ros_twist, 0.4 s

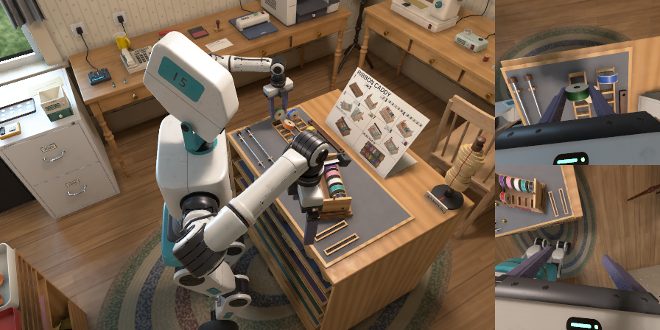R 326 -295 417, 0 0 -100, 0 -100 0, 128. L 394 494 97, 1 0 -100, 93 37 1, 55. Base. Camera 174 -797 1212, 3 66 -75, 99 -11 -6

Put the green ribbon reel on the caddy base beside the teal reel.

right_twist: {linear: {x: 0.000, y: 0.000, z: 0.000}, angular: {x: 0.00, y: 0.00, z: 0.00}}
right_gripper: {position: 0.128}
left_twist: {linear: {x: 0.034, y: -0.209, z: 0.112}, angular: {x: 0.00, y: -0.01, z: -0.20}}
left_gripper: {position: 0.044}
cmd_vel: {linear: {x: 0.000, y: 0.000}, angular: {z: 0.000}}
